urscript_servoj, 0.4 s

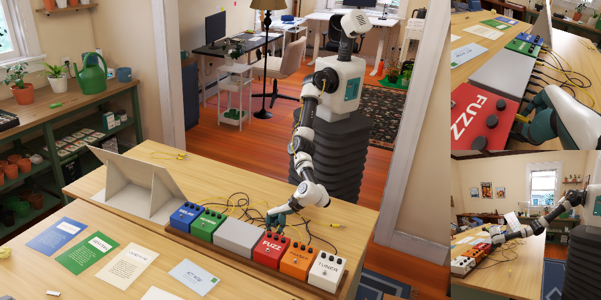R joints 29 35 49 -8 -92 139, 386 -671 46, 24 -31 -92, -88 -46 -7, 3, tips 16 34 125, 16 58 126, 7 45 65, -10 42 58, -22 41 52. Torso joints 430. Base. Camera 1299 -1405 1051, -76 43 -48, 50 87 0
servoj([0.5125, 0.6162, 0.8617, -0.1335, -1.6144, 2.4343])
rq_move(248)
set_thumb([0.016, 0.034, 0.125])
set_index([0.016, 0.058, 0.126])
set_middle([0.007, 0.045, 0.065])
set_ring([-0.010, 0.042, 0.058])
set_little([-0.022, 0.041, 0.052])
set_torso([0.430])
set_base([0.000, 0.000, 0.0000])

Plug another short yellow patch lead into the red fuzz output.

servoj([0.4895, 0.6183, 0.8996, -0.1221, -1.6356, 2.4406])
rq_move(255)
set_thumb([0.014, 0.041, 0.123])
set_index([0.017, 0.052, 0.124])
set_middle([0.007, 0.044, 0.068])
set_ring([-0.010, 0.042, 0.060])
set_little([-0.022, 0.040, 0.055])
